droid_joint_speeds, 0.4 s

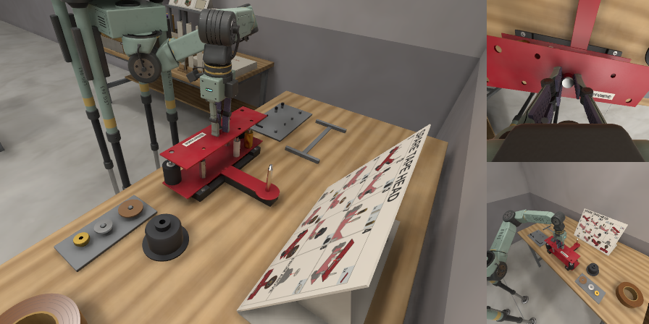R joints -53 113 76 105 64 97 103, 675 -36 139, 0 0 -100, 36 -93 0, 21. Torso joints 582. Base. Camera 1178 -444 522, -56 56 -61, 68 73 5

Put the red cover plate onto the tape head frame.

[0.02, -0.04, 0.06, 0.06, 0.05, -0.06, -0.05, 0.94, 0.000, 0.000, 0.000, 0.000]
